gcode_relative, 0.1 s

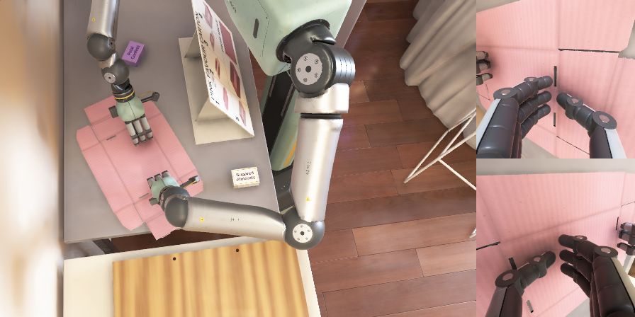R 445 -21 21, -1 51 -86, -2 86 51, 4, tips 0 -9 143, 23 13 146, 0 13 146, -23 13 146. L 454 167 23, 2 -50 -87, -1 87 -50, 6, tips 0 11 143, 23 -13 147, 0 -13 147, -23 -13 147. Base. Camera 534 605 1285, -24 -31 -92, -89 45 8

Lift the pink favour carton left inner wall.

T1 G91 G1 X-2.1 Y-4.4 Z0.1 A-0.1 B0.1 C-0.3 S18.4
T1 M100 (thumb) 0.0 -1.5 0.3
T2 G91 G1 X-0.5 Y-4.2 Z0.1 A0.0 B0.2 C-0.3 S16.2
T2 M100 (thumb) 0.0 1.0 -0.3
